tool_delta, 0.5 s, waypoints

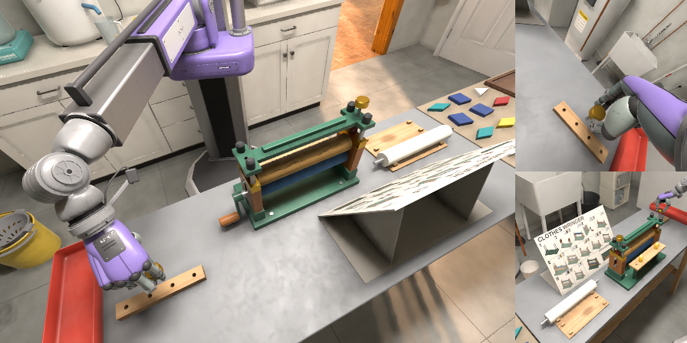R -238 452 144, 1 100 0, 64 -1 -77, 25, tips 15 26 122, 23 66 123, 6 66 123, -8 29 64, -17 31 56. Base. Camera 586, -6 76 65, 100 7 0

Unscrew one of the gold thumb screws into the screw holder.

R498499543500500500485t502516495i498490498m500493497r500500499l500500500 B500500500
